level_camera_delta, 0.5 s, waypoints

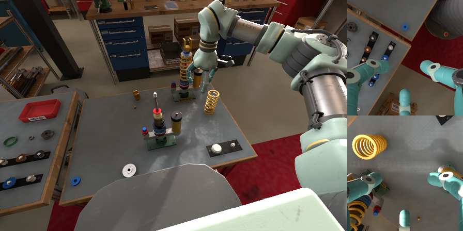R 119 384 501, 0 100 -1, -84 -1 -55, 75, tips 0 -46 146, 39 23 146, -40 23 146. L -438 235 136, 0 100 0, 96 0 -28, 52, tips 0 34 147, 29 -17 147, -29 -17 146. Base. Head -13 50. Camera 1365, 0 77 64, 100 0 0

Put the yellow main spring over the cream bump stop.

R592584563501500500501t500500500i500500500m500500500 L500500500500500500499t500500500i500500500m500500500 B500500500
